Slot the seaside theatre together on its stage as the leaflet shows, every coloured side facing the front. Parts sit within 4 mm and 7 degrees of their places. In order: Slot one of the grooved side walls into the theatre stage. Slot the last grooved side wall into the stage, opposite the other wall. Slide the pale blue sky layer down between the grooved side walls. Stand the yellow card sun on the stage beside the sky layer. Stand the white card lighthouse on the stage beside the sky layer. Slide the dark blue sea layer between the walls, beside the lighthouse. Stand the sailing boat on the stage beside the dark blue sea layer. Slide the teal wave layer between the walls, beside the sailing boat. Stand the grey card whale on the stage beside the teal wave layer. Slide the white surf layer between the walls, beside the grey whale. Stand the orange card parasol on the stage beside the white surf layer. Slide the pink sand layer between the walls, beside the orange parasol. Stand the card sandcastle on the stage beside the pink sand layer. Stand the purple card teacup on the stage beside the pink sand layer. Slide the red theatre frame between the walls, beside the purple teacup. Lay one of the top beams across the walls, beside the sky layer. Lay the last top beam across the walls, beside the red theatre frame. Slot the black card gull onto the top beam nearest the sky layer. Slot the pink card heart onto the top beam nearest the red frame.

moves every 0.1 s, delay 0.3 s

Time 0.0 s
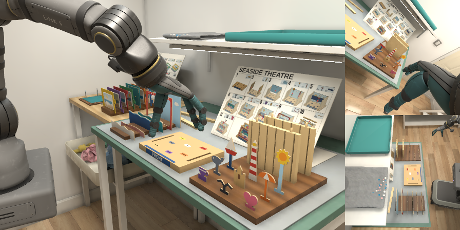C517 R501548388500600500591500541080t513490603i518589604m503589605e408487406

hold
B504499503
B515495511
B530490522
B543487531
B551485537
B555483540
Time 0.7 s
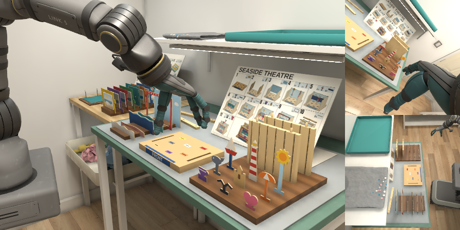C517 R505548391501600500591500542080t513490603i518589604m503589605e411487407

B554483540
B547486536
B537489528
B523493517
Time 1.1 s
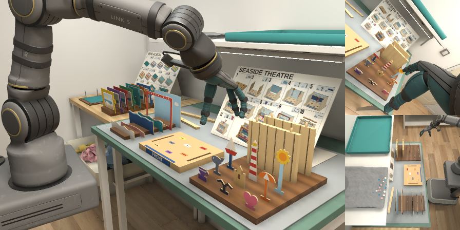C517 R530548409500600500585500552080t513490603i518589604m503589605e432487413

hold
hold
hold
hold
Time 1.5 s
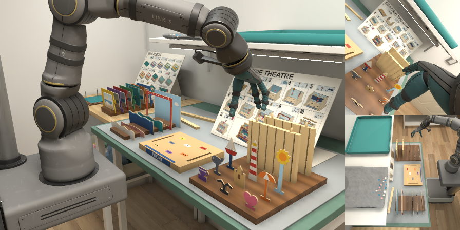C517 R544549422500600500581500558080t513490603i518589604m503589605e448487420

hold
hold
hold
R501501502
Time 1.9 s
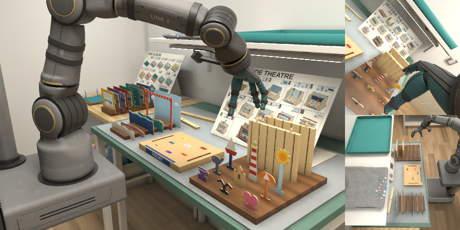C517 R543548421500600500581500558080t513490603i518589604m503589605e448487420

R503503507499498502500
R506507516497495505500
R509510526495492507500e519507494
R513512536493490508500e524510491
R516510541493489507500e529513488
R520505546494490505500e532517487
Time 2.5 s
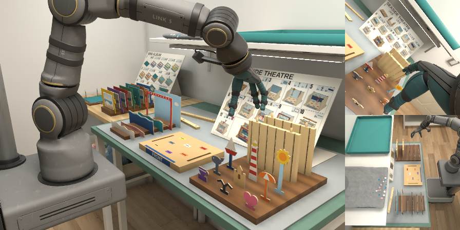C517 R543549423498600499580502560080t513490603i518589604m503589605e450488420

R523497545496492502500e533520485
R527487541498496498500e532523483
R529477533501500494500e529524482
R531469523505505492500e525524482
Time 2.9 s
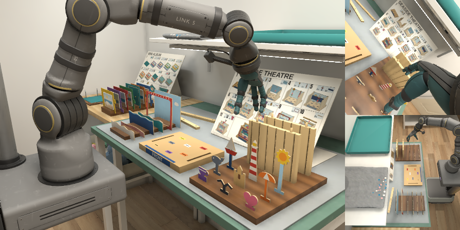C517 R548553436489599490571515569080t513490603i518589604m503589605e460492416

R531465511508509491500e521523482
R529466500509511492500e517521484
R524470493509511493500e513518486
R518478491507510495500e508513489
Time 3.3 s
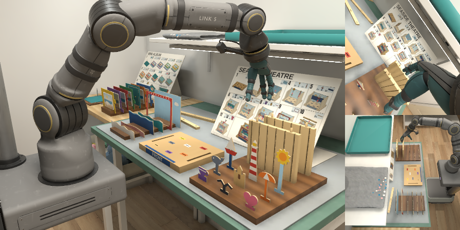C517 R558547449494599489570512570080t513490603i518589604m503589605e470500410

R511486494505507497500e504508493
hold
R502498499501501499500
hold
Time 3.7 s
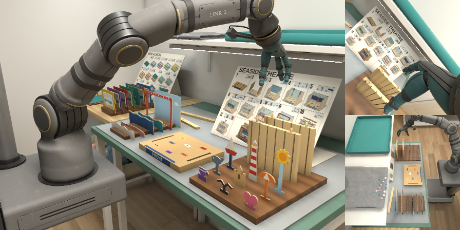C517 R567536448501600500579499561080t513490603i518589604m503589605e476507405

hold
hold
hold
R500509501t500501500i500499500m500499500
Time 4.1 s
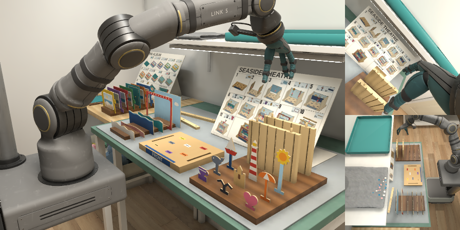C517 R569534447503600502581497558080t513490603i518589604m503589605e476508404

R500519501t500506501i500494501m500493500
R500533500t500511501i500489501m500488500
R500543500t500515501i500486501m500488500
R500550500t500513500i500488500m500488500
R500553500t500511500i500489500m500488500
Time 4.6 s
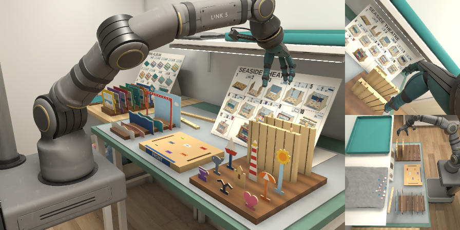C517 R569538447503600502581496558079t513493604i518585605m503585605e476508404

R500550501t500510500i500490500m500488500
R500545500t500510500i500495500m500498500e504512491
R499538500t500501500i500499500m500499500
R499531500t500502500i500496500m500498500
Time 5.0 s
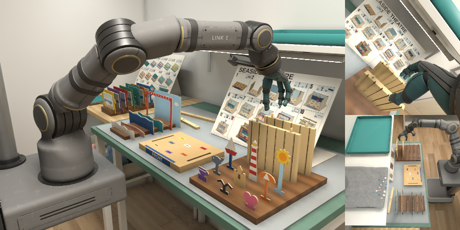C517 R569556447503600502581496558048t513509605i518569606m503570605e475510400

R500524500t501514497i500488498m500492499
R500517501t500501500i500498500m500498500
R500510500m500499500
hold
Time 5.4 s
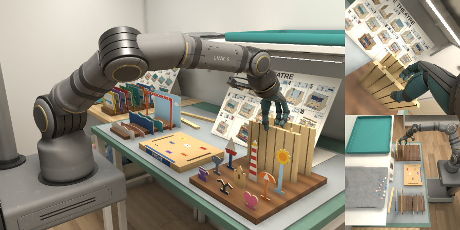C517 R569569447503600502581496558038t513514605i518564606m504566605e477513397

R500501500
Rt500499500
hold
hold
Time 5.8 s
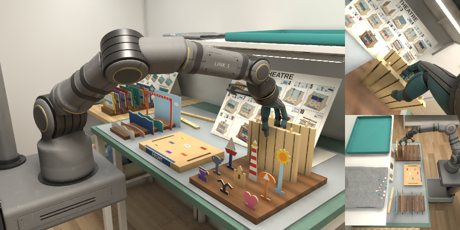C517 R569572447503600502581496558035t513515605i518563606m503564605e477514397

hold
Rt501507500i500495500m500494500
Rt502516500i501492501m500491501
Ri501492501m500490501
Rt501510500i500490500m500489500
Ri499491499m500492499
hold
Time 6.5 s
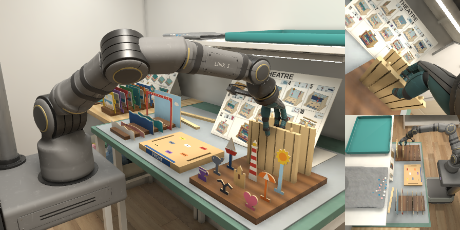C517 R569572447503600502581496558021t514524605i518558606m503557606e477514397

Rt499503499i500496499m500493498
Rt499505498i500494498m500492497
Rt499508497i500493497m500491496
Rt499511496i499493497m501491496
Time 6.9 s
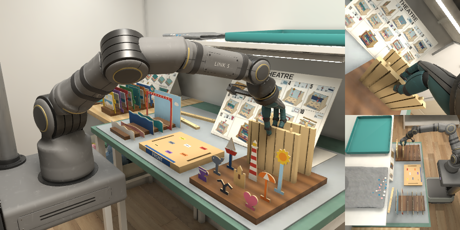C517 R569572447503600502581496558009t514528605i518550606m503550606e477514397

Rt499514495
Rt500518494m501493496
hold
hold
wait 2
